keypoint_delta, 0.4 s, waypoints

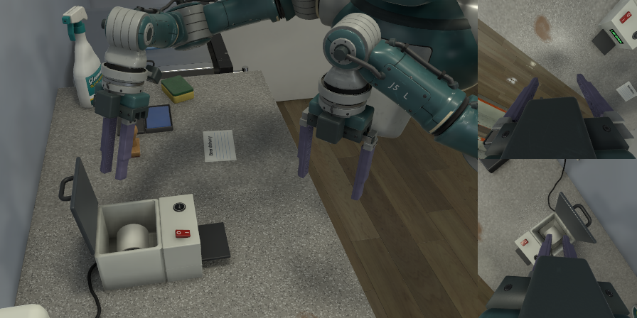R -205 515 615, -19 94 -30, -85 -1 52, 22. L 141 491 561, 0 100 0, -83 0 56, 80. Camera 1647, 0 63 78, 100 0 0

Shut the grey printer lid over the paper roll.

R462481517522493487523490454 L500500500
